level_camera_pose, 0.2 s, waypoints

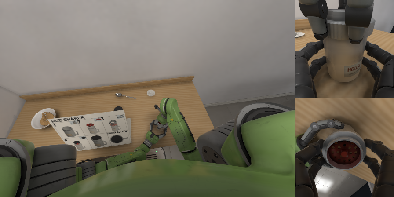R 103 698 212, 0 100 0, 75 0 66, 71, tips 19 -44 146, 18 43 146, -18 42 146, -18 -44 146. L 99 758 207, 60 9 79, 80 0 -60, 68, tips 19 41 146, 18 -43 146, -18 -43 146, -18 41 146. Base. Head -8 60. Camera 806, 0 87 50, 100 0 0
R526674303500600500575500566071t500500500i500500500m500500500r500500500 L525689302560509579580500440068t500500500i500500500m500500500r500500500 B500500500 E500500

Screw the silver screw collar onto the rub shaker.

R526674303500600500598500519056t499535491i500449482m500450482r500551483 L525689302559509580580500440054t500465490i500551482m500550483r500451482 E501499
